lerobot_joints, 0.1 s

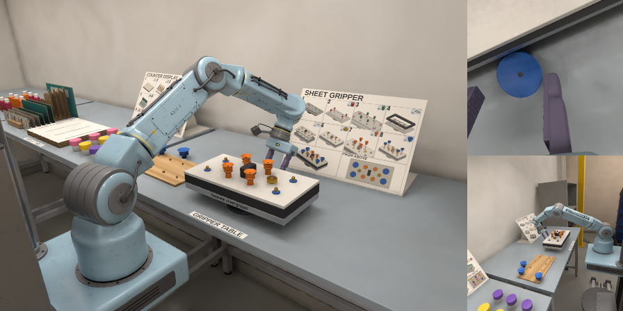R joints -10 59 -30 68 -12 111 -45, 608 -28 923, -51 10 -85, 19 98 0, 59. Torso joints 530. Base. Camera -243 -644 1370, 69 62 -37, 66 -75 -4
{"j1.pos": -10.4, "j2.pos": 59.5, "j3.pos": -30.2, "j4.pos": 67.8, "j5.pos": -11.9, "j6.pos": 111.0, "j7.pos": -45.4, "grip.pos": 81, "t1.pos": 530.5, "forward.pos": 0.0, "left.pos": 0.0, "turn_left.pos": 0.0}

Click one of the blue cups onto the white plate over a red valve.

{"j1.pos": -10.5, "j2.pos": 59.7, "j3.pos": -30.2, "j4.pos": 68.1, "j5.pos": -11.4, "j6.pos": 110.3, "j7.pos": -45.3, "grip.pos": 81, "t1.pos": 530.4, "forward.pos": 0.0, "left.pos": 0.0, "turn_left.pos": 0.0}
